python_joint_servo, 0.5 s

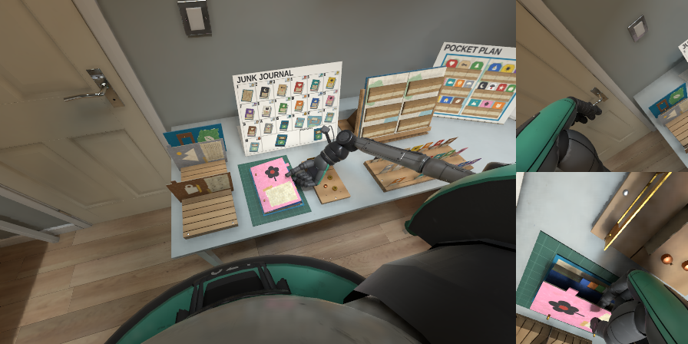R joints 28 59 -53 83 110 -65 93, 397 -218 22, 0 98 -20, -14 -19 -97, 3, tips 15 34 124, 16 61 126, 7 42 69, -10 41 62, -21 40 56. L joints 104 70 -57 115 86 -102 43, 406 274 507, 0 0 -100, -100 0 0, 96, tips 15 12 123, 21 -106 124, 4 -106 125, -13 -107 122, -28 -104 102. Torso joints 357. Base. Head -14 54. Camera 83 -18 577, 54 -14 -83, -25 -97 1
right.servo_j([0.492, 1.030, -0.932, 1.441, 1.918, -1.130, 1.629])
right.gripper.move(0.003)
right.move_thumb(0.015, 0.034, 0.124)
right.move_index(0.016, 0.061, 0.126)
right.move_middle(0.007, 0.042, 0.069)
right.move_ring(-0.010, 0.041, 0.062)
right.move_little(-0.021, 0.040, 0.056)
left.servo_j([1.812, 1.216, -1.002, 2.015, 1.505, -1.778, 0.749])
left.gripper.move(0.096)
left.move_thumb(0.015, 0.012, 0.123)
left.move_index(0.021, -0.106, 0.124)
left.move_middle(0.004, -0.106, 0.125)
left.move_ring(-0.013, -0.107, 0.122)
left.move_little(-0.028, -0.104, 0.102)
torso.move(0.357)
base.move(0.000, 0.000, 0.000)
head.move(-0.249, 0.947)

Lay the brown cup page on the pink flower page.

right.servo_j([0.521, 1.118, -0.906, 1.519, 1.891, -1.174, 1.613])
right.gripper.move(0.002)
right.move_thumb(0.016, 0.033, 0.124)
right.move_index(0.016, 0.061, 0.125)
right.move_middle(0.007, 0.043, 0.073)
right.move_ring(-0.010, 0.041, 0.066)
right.move_little(-0.022, 0.040, 0.059)
left.servo_j([1.811, 1.218, -1.002, 2.015, 1.506, -1.777, 0.748])
